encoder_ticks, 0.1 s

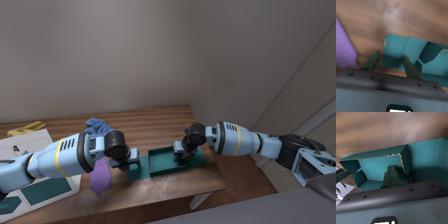R joints 76 41 -80 106 72 -63 60, 424 -97 15, -1 40 -92, 2 -92 -40, 0. L joints 87 36 -90 109 67 -80 76, 414 124 27, -1 -6 -100, 3 -100 6, 65. Torso joints 447. Base. Camera 170 -14 587, 73 -12 -68, -17 -99 0
2917,2509,1134,3259,2869,1329,2736,0,3035,2455,1026,3291,2812,1135,2918,65,447,0,0,2048

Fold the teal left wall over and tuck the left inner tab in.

2907,2502,1126,3243,2861,1336,2731,5,3035,2451,1023,3287,2805,1133,2919,65,447,0,0,2048
